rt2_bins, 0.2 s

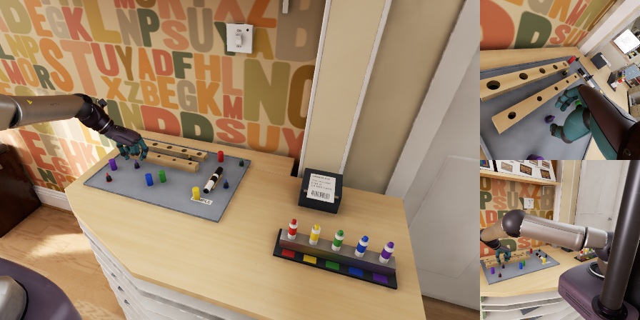R 667 219 58, 0 0 -100, 42 -91 0, 34, tips 15 22 124, 24 71 125, 6 71 125, -10 40 66, -22 39 60. Base. Camera 18 -400 643, 76 26 -59, 32 -95 0

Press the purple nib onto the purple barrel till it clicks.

0 128 129 115 128 128 128 166 128 128 128 128 128 128 128 128 128 128 128 128 128 128 128 128 128 128
